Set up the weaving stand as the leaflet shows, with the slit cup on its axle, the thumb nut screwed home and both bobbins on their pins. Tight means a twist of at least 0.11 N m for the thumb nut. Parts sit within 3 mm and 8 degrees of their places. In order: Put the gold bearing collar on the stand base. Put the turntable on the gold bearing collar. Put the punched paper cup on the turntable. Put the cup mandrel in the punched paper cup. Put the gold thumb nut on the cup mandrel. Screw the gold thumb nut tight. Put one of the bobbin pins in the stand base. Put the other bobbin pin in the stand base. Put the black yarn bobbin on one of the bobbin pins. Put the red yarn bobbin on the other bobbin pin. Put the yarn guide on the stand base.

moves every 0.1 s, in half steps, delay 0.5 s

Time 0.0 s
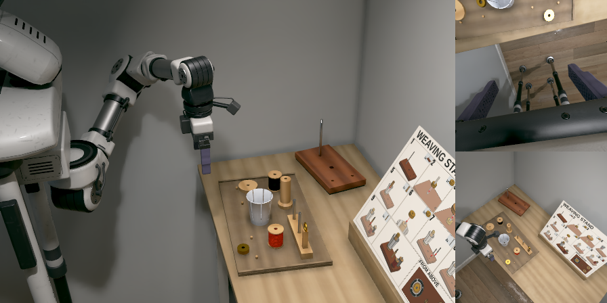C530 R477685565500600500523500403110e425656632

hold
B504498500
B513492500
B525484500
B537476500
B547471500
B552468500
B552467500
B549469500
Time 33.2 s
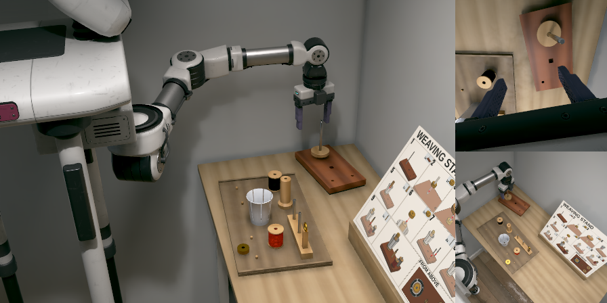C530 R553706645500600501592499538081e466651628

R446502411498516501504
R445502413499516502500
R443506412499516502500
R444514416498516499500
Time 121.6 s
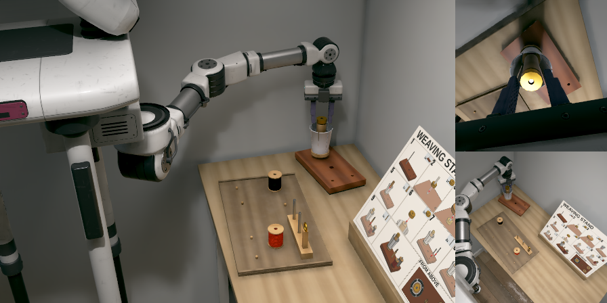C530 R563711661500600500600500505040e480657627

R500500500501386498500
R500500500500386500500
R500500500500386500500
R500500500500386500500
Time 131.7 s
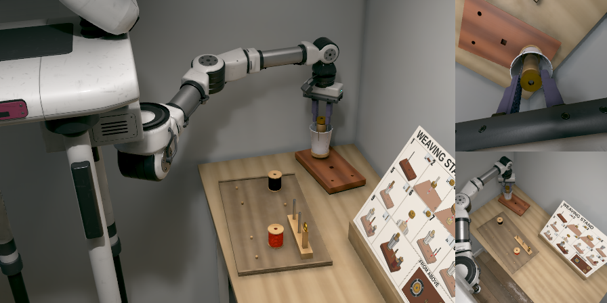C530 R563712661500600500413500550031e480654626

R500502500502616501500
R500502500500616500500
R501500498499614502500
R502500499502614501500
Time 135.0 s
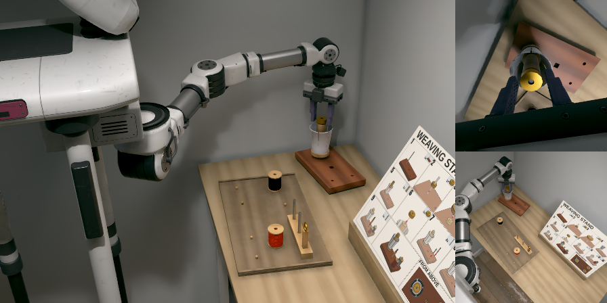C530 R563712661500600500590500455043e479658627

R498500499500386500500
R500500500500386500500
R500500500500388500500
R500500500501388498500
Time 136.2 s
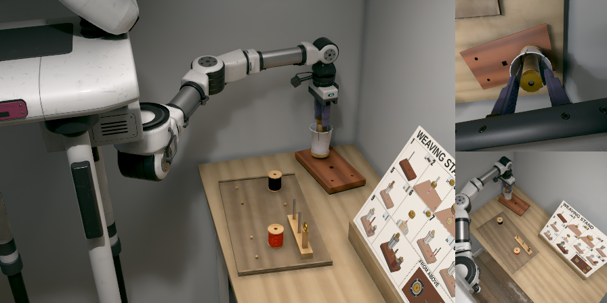C530 R563712661500600500460500592041e479655626

hold
R500500500500500500497
R500500500500500500508
hold
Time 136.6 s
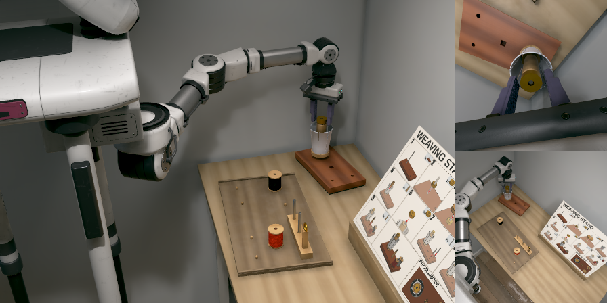C530 R563712661500600500413500550041e480654626

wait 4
R500500500500500500497
hold
hold
R500500500500500500508
R500500500500500500497
hold
hold
hold
R500500500500500500497
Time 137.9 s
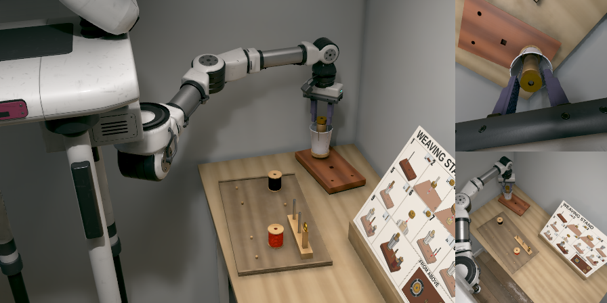C530 R563712661500600500413500548036e480654626

hold
R500500500500500500497
hold
hold
R500500500500502500496
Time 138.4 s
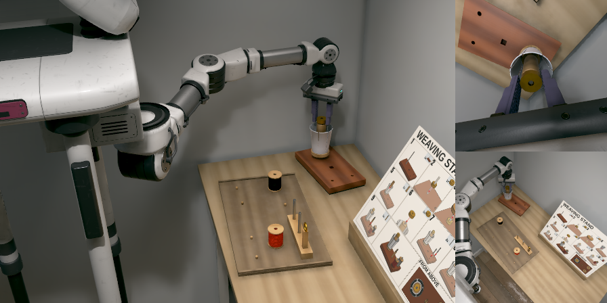C530 R563712661500600500413500548033e480654626

R500500500500518500508
R500500500500542500500
R500500500500574500500
R500500500500598500508
R500500500500612500500
R500500500500616500500
R500500500500616500500
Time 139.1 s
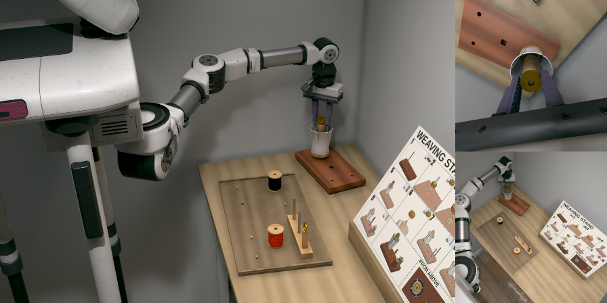C530 R563712661500600500414500552031e480654626

R500500500500614500500
R502500499498614499500
R501502498500616500500
R501502498500614500500
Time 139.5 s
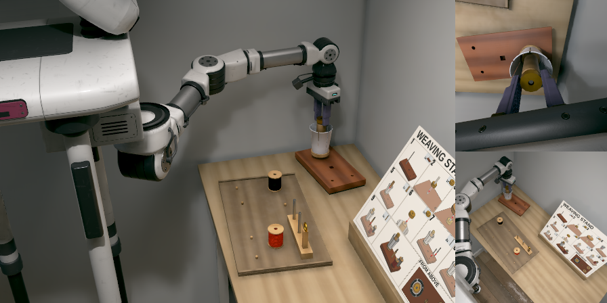C530 R563712661500600500461500592032e480655626

R501502498500614500500
R501500498499616502500
R499500496499616502500
R499500498500614500500
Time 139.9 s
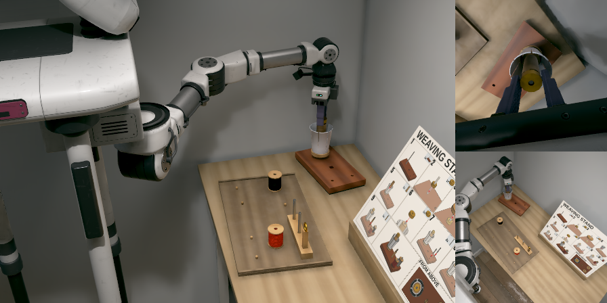C530 R563712661500600501541499591032e479656627

R498500499500614500500
R498502499499614502500
R498502499499614502500
R500502500500596500500
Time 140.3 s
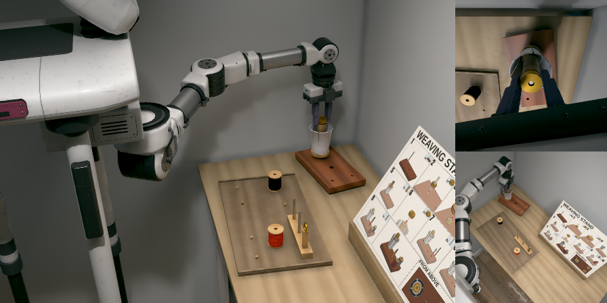C530 R563712662500600500594500533032e479657627

R500500500500574500500
R502500501500544500500
hold
hold
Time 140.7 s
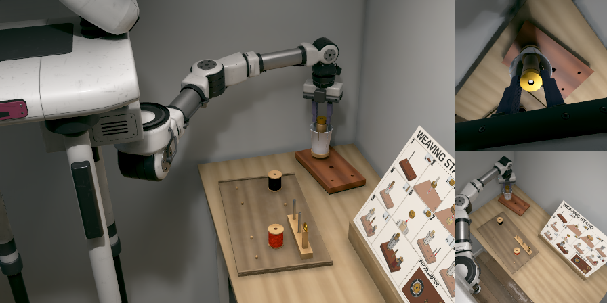C530 R563712661500600500589500454032e479658627

R500498500500500500505
R500498500500500500514
R500496500500500500509
hold
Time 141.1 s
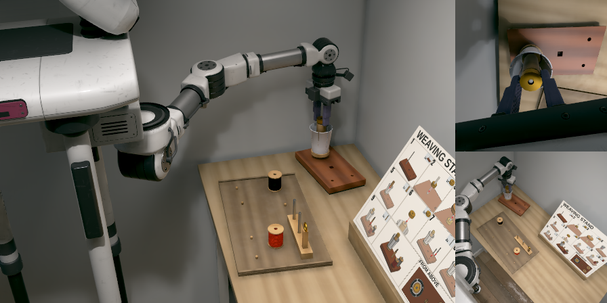C530 R563712661500600500553500415031e479658627

hold
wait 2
R500502500500494500500
R500502500500460500500
R500500500500426500500
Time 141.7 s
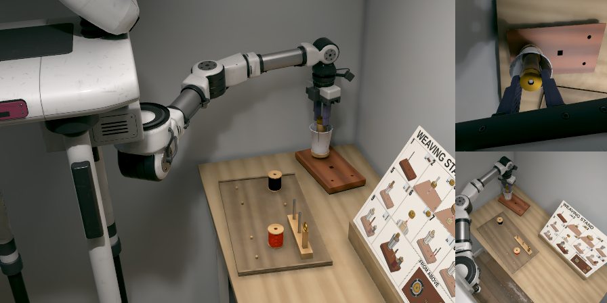C530 R563712661500600500551500414033e480658627

R500500500500406500500
R500500500501404498500
R500500500501402498500
R500500500500408500500
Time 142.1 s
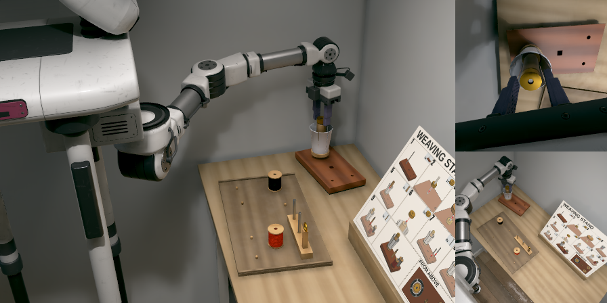C530 R563711661500600500553500415040e480658627

R500500500500442500500
R500500500500478500500
hold
hold
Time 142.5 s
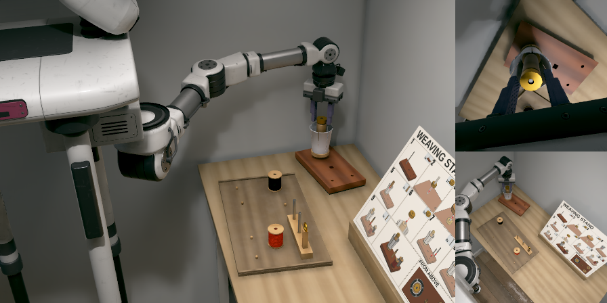C530 R563711661500600500591500459040e479657627

R500500500500500500496
hold
R500502500500500500496
hold
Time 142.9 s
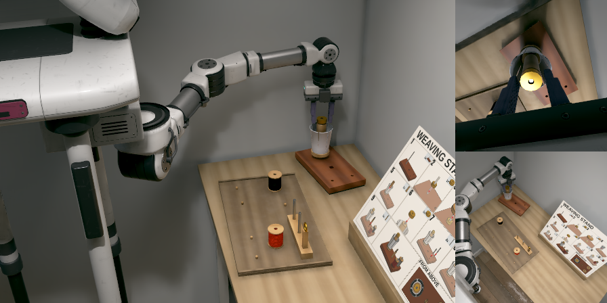C530 R563711661500600500600500502040e479657627

R500500500500500500496
R500500500500500500496
hold
R500500500500500500496
hold
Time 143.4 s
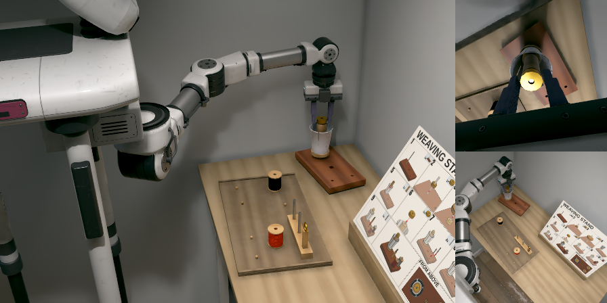C530 R563712661500600500600500502036e479657627

R500500500500500500496
hold
R500500500500500500496
hold
R498500499500500500505
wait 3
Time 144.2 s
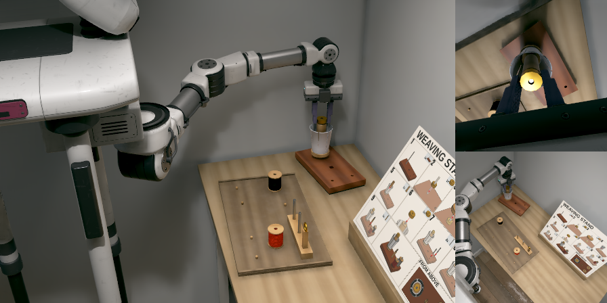C530 R563712661500600500600500502032e479657627

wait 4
R498500499500504500500
R498500499500508500500
R498500499499512502500
R498500499499512502500
R498500499500512500500
R498500499500512500500
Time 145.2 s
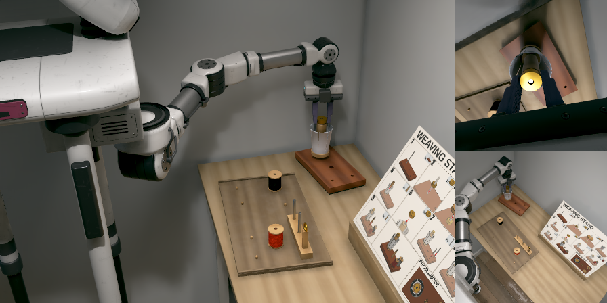C530 R563712661500600500600500502031e479657627

hold
hold
hold
hold
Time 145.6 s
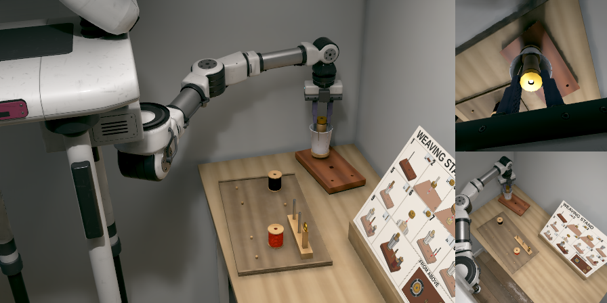C530 R563712662500600500600500497031e479657627

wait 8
R498500499500504500514
R498500499500504500511
hold
R499500498499502502500
hold
hold
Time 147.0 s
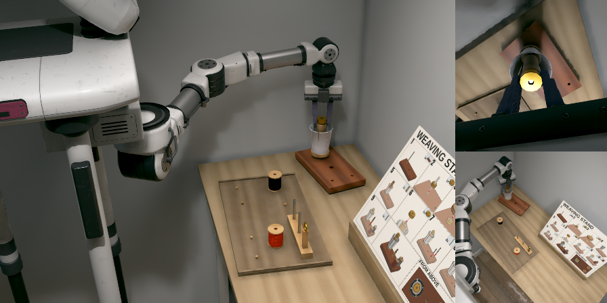C530 R563712662500600500600500493031e479657627

hold
hold
R499486502
R499472498
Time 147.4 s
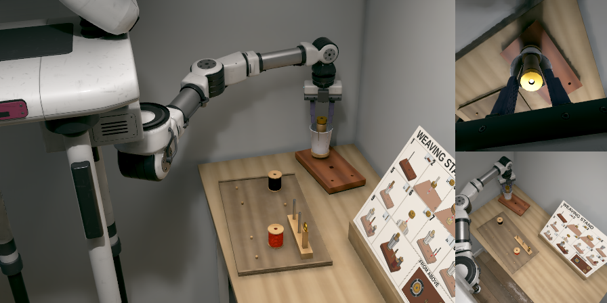C530 R563711661500600500600500491042e479657627

R496454484500496500500
R489446464500492500503
R482466437500488500500
R475494415500486500496
R472510403498484499500
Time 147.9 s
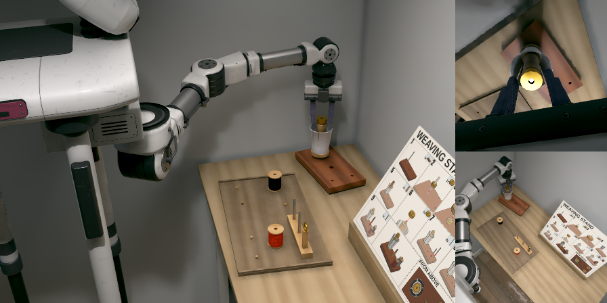C530 R563711661500600500600500491042e479657627

R471512401498482499496
R471512401500480500500
R471512401500482500497
R471510401498482501500
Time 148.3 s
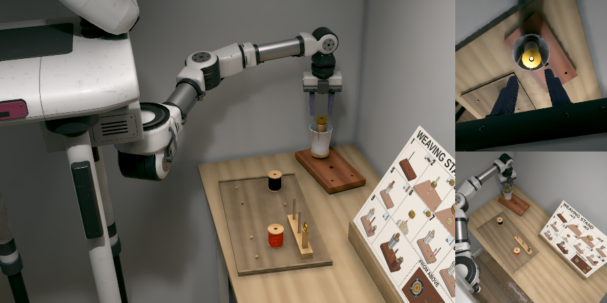C530 R561702654500600501600500496042e475651628

R472512403498482501500
R473512401498482499500e487500503
R471512401498482499500
R470514403498480499496
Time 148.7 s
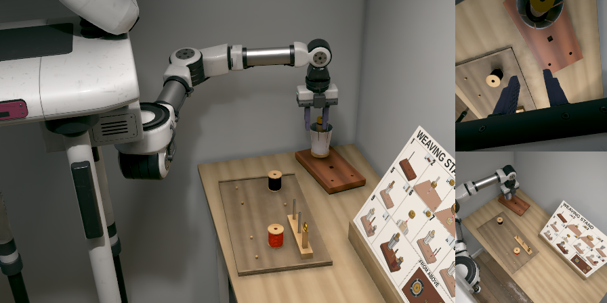C530 R555704634500600501600500509038e464650630

R472518405498482501495
R472524414499486502500
R473530422500490500500
R476534435
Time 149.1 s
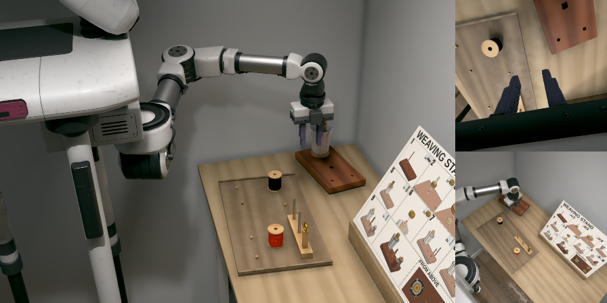C530 R549706614500600501598500521035e460648631

R477538446
R479542455
R482540460
R488530470
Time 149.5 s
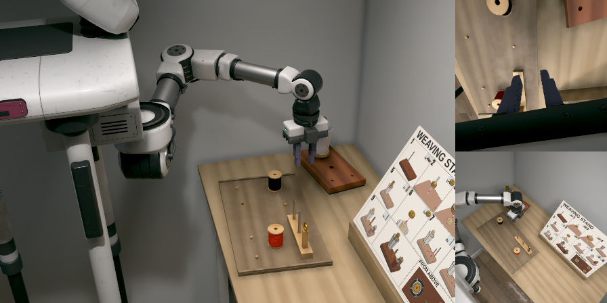C530 R543710595500600501594500533030e460648630

R491520481
R494510492
R499504498
hold
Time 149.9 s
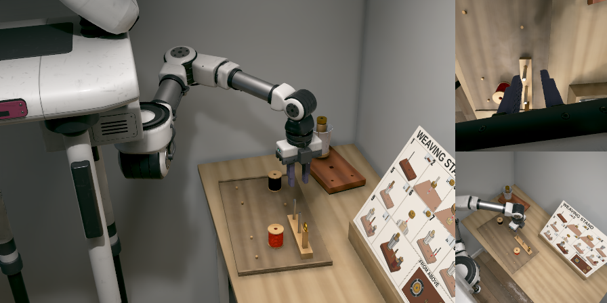C530 R538718583500600501593499536030e462649631

hold
R500510500500500500503
R500520500500500500496
R500534500
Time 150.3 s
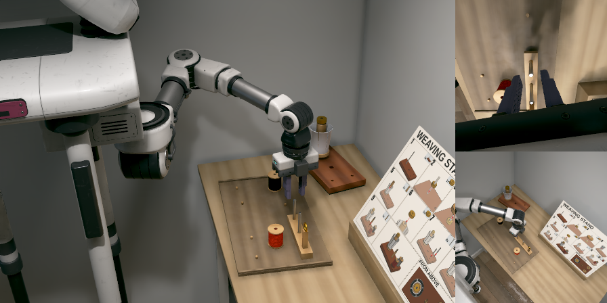C530 R536723578500600501594500535030e463651631

R500540500500500500496
R502538499500500500496
R502528499500500500496
R500516500500500500495
R499506502500500500496
